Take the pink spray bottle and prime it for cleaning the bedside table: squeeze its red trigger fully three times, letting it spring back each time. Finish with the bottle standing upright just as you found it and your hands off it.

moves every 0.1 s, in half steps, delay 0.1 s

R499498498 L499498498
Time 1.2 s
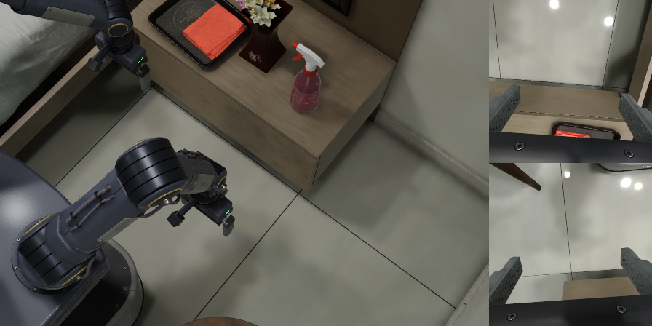C567 R493912392500600500422500563110e473783363 L445897475500600500422500563110e386789458

R499504498 L499504498
R498516501e501518502 L499516498e501518502
R498532501e500534500 L498532501e500536500
R497546500e501546502 L498546501e501546502
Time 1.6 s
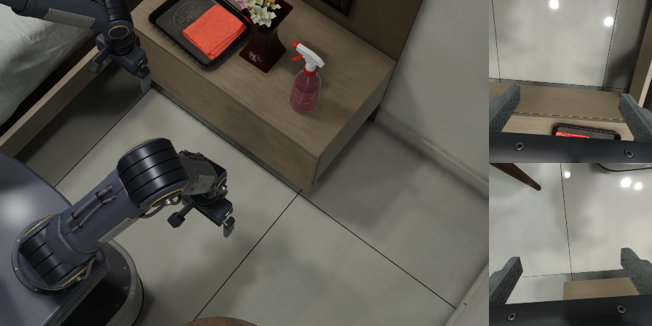C567 R493916392500600500422500563110e473787364 L445901475500600500422500563110e387793458

R499550498e506548508 L498550501e504548502
R499550498e506548508 L499552498e504548502
R500542500e501544502 L499542498e500544500
R499540498e500544500 L499540498e500544500
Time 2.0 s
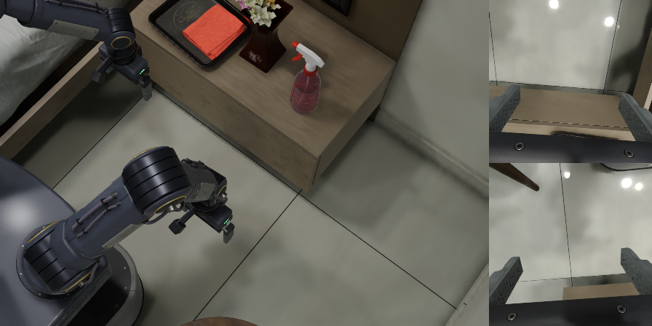C567 R493926392500600500422500563110e474796365 L446911475500600500422500563110e387803459

R497540500e500542500 L497540500e498542501
R497538500e499542498 L497538500e500542500
R498528501e494536492 L499528498e496538498
R500512500e494522492 L500514500e496524498
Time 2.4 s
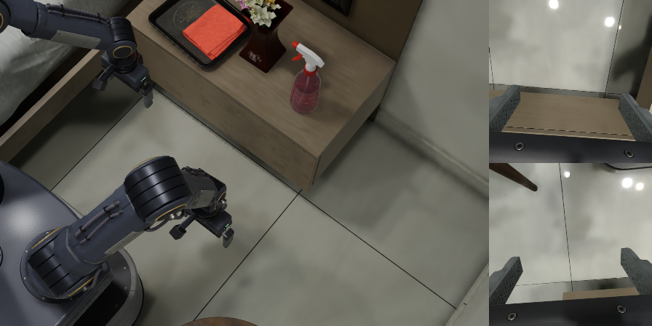C567 R493934392500600500422500563110e474805364 L445919475500600500422500563110e387811458

hold
hold
hold
hold
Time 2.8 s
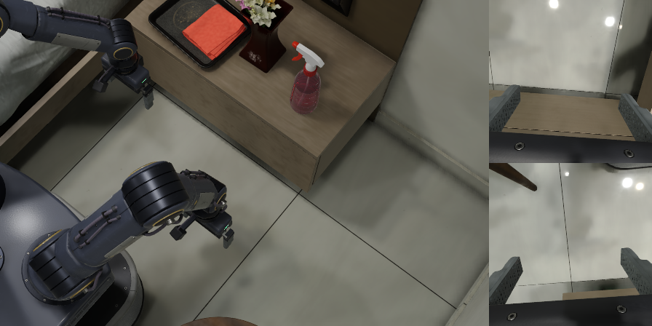C567 R493934392500600500422500563110e473805363 L446919475500600500422500563110e386812458

R520504530511498494494 L528492500505502493500
R544510562521496488500 L561484499511506488500
R560510585529494481500 L584482498514508486500
R566506596532494479504 L590482499516508484500
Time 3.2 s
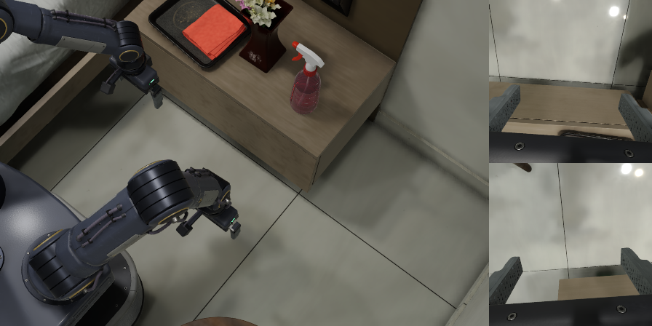C567 R500936403507599512421498561104e476808366 L456917475506600506424501566110e390813456

R570504600536492478500 L594480498518510480500
R570506600536492478500 L597480498518510480500
R570506595535494479500 L597482498518508480500
R573506598535494479500 L600480498518508480500
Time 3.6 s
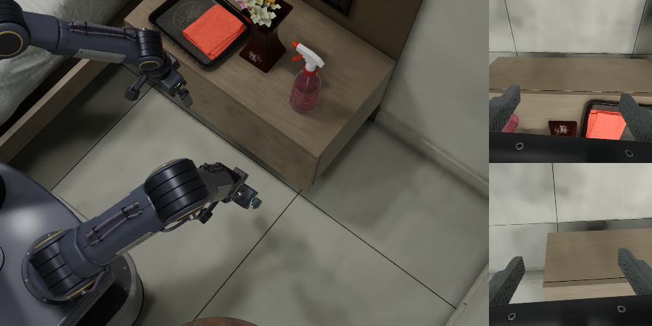C567 R515938423520591536417496556104e484816369 L476913475520597517429502571110e399816450

R573504595533494478500 L595480499518510480500
R573502598535492476500 L598480499518510480500
R569502599536492478500 L595482499516508482500
R565502597536494478500 L594480498516508482500
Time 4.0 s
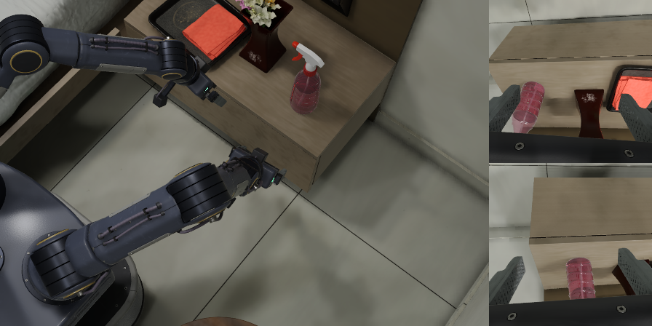C567 R531939443531576558414496551104e493828371 L497910474534591526434503575110e408823445

R565500597536494478500 L592480502518510480500
R565498597535492476500 L592482502518510480500
R565502594533492478500e537602514 L593486503519508482500
R560504595535494479500 L593490503517508483500
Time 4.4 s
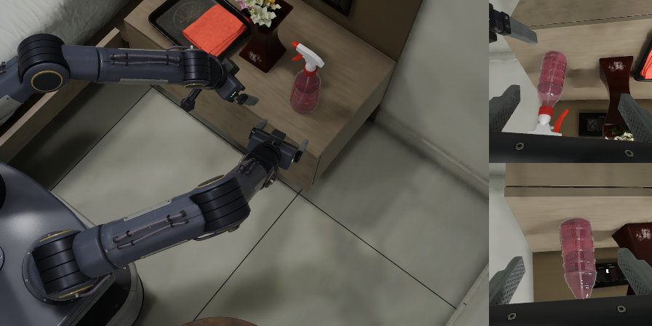C567 R545940463537554575411498545104e502847374 L517906474547582534440501580110e416833440

R551506580530494483500 L579496505514508483500
R537506560523496487500 L556502508510506487500
R520500530512498493500 L528500508506504492500
R505498512505500496500
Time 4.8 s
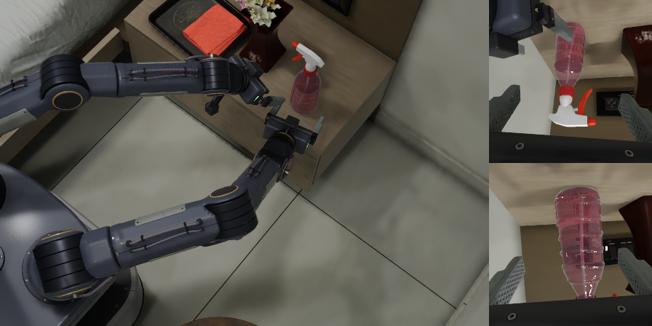C567 R553941476539538584409499543104e505864376 L530907476555575538443500582110e422844438

hold
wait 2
L499498498
hold
R496496501
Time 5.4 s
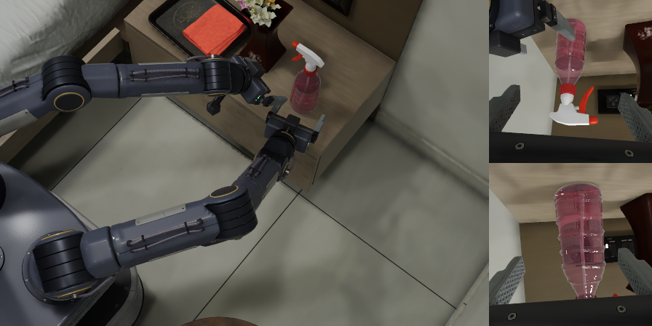C567 R553941476540538584410500543104e505864377 L530906476555574538443500582110e422844438

hold
hold
hold
R503504539
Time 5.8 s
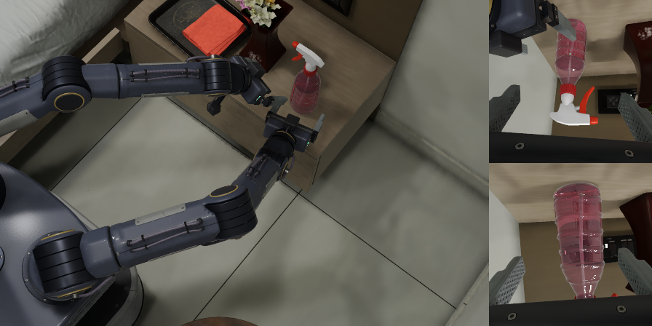C567 R553941476540538584410500543104e505864377 L530906476555574538443500582110e422844438

R510510578
R514518592
R522520580
R521520557 L497498500
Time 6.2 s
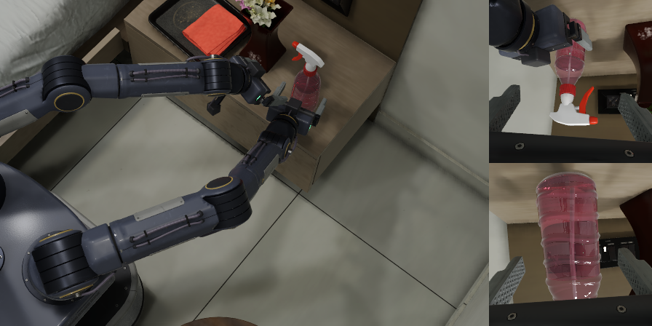C567 R556944493539538584409500542104e501877388 L530906476555574538443500582110e422844438

R516514536
R508504516
R502500506
hold
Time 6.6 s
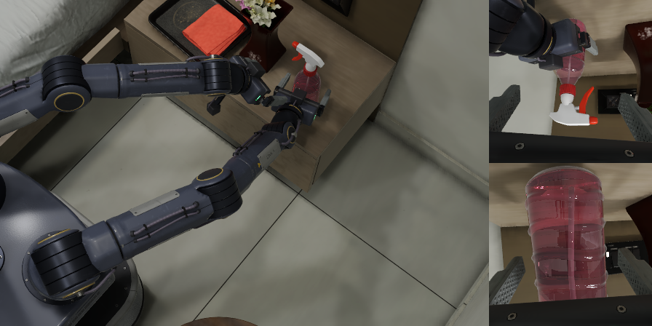C567 R559946498540538584410500543104e498882394 L530906476555574538443500582110e422844438

hold
R497496500
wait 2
R497496497
hold
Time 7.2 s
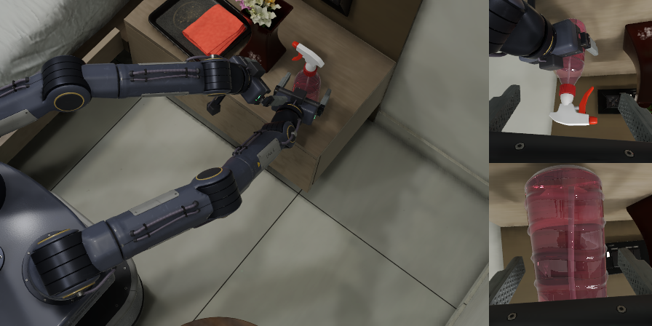C567 R559946498540538584410500543104e498882394 L530906476555574538443500582110e422844438

hold
hold
R496498498500500500460
R496498498502500499460
R497496500502500499460
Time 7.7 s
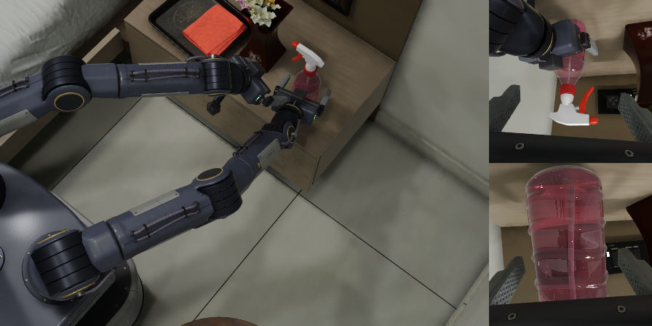C567 R559946498540537584410500543104e498882394 L530906476555574538443500582110e422844438

R497496500500500500500
R497496500500500500460
R497498500500500500471
hold
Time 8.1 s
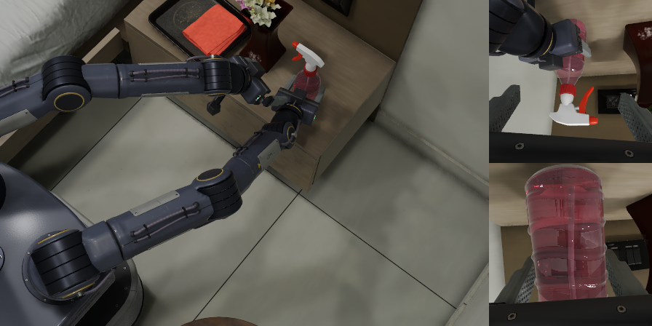C567 R559946498540537584410500543071e498882394 L530906476555574538443500582110e422844438

hold
hold
hold
R491486492497502497500e509484485 L494494502495498497500
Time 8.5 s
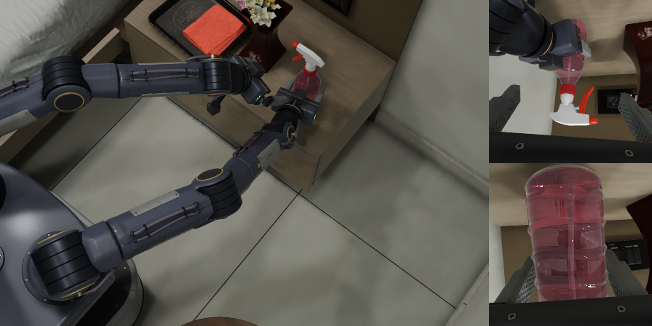C567 R559946498540537584410500543070e498882394 L530906476555574538443500582110e422844438

R484474484495502494500e513460479 L491492505491496492500
R478464482494502492500e509438492 L488488507488494489500
R469462479491504489500 L488488507487494487500
R467470470489506486500 L488490510485494489500
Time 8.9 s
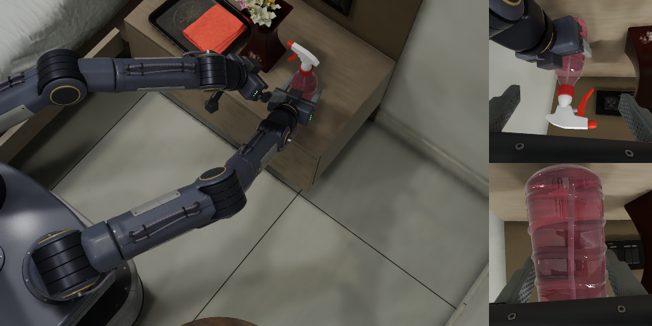C567 R555942494543539581411506544070e499870393 L528905477559573534441510580110e420840441

R468472461486508483500 L486490511485494489500
R463474455483510483500 L485488510484494487500
R459470453482512481500 L482486510482494484500
R455470452481512480500 L480484514479492484500
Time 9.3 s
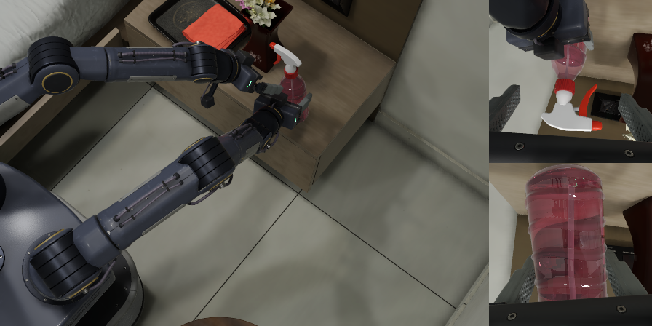C567 R547937485553543573415522548070e490850401 L526903479564571528439525575110e416835446

R455472452482510478500 L482484512480492485500
R469480466487506485500 L486490509487494490500
hold
R498494501 L497500500499500498500
